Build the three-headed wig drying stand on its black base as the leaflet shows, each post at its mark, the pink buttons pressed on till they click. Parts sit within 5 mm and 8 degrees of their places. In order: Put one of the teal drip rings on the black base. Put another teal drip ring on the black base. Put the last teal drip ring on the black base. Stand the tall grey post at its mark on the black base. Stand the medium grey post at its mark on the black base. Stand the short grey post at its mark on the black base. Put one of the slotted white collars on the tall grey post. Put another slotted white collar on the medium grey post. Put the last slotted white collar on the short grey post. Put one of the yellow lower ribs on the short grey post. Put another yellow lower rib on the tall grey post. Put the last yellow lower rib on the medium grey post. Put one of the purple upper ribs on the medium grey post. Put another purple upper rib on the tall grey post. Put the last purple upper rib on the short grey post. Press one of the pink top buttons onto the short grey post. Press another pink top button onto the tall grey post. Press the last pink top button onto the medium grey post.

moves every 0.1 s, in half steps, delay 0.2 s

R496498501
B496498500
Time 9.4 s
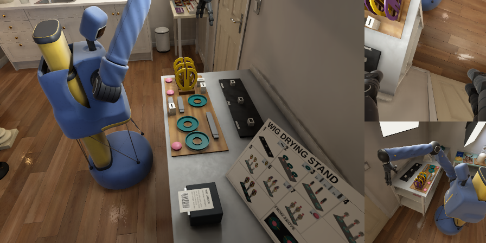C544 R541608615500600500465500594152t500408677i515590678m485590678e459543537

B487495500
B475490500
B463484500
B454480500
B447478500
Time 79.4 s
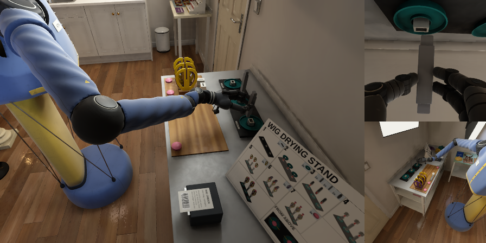C544 R579655441596525508492497600024t500476676i515522678m485523677e445585342

R501512502
hold
R496500501
hold
hold
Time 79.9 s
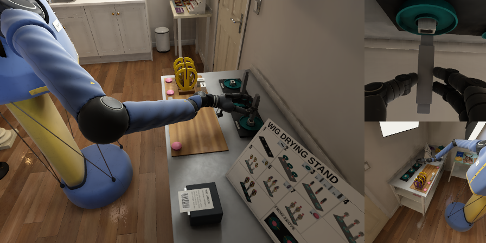C544 R582658440597523507493499600024t500476676i515522678m485523677e447587344

R501502502
R503508501
R500508500498498501500
R497506499
R496506499500500500500
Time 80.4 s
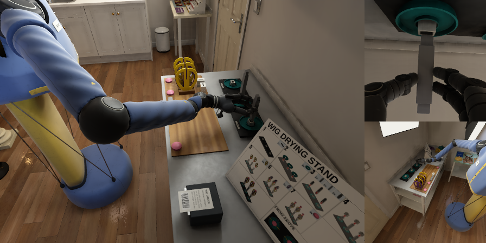C544 R583659440597523507493499600024t500476676i515522678m485523677e447588345

R497506503
hold
hold
hold
hold
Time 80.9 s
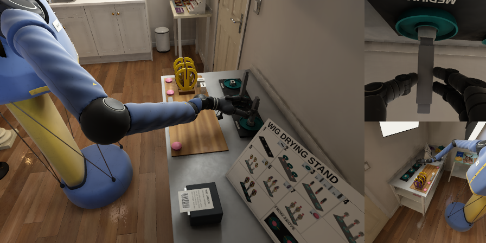C544 R583662440597524508492499600024t500476676i515522678m485523677e447589345

hold
hold
R496494501
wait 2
R498496501
R498498501
R498504501
R496512501
R496514499502502499500
R497510499
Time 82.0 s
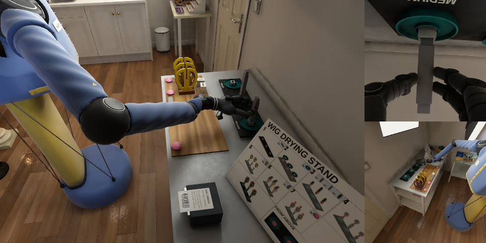C544 R583662439597524508492499600024t500476676i515522678m485523677e447589345

R498508501
R497506503
hold
hold
Rt500517494i500486496m500486496
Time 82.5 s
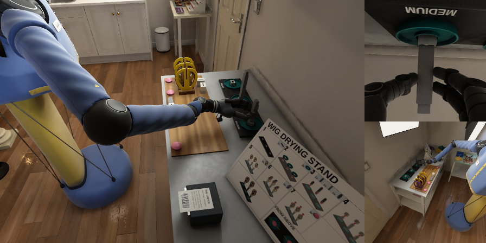C544 R583666439597523507493498600024t500476676i515522678m485523677e448591346

R496500501t500506499i500495499m500495499
Rt500499500i500501500m500501500
Rt500498500i500502500m500502500
Rt500497500i500503500m500503500
R494496502t500496500i500504500m500504500
R484490503t500490500i500510500m500510500
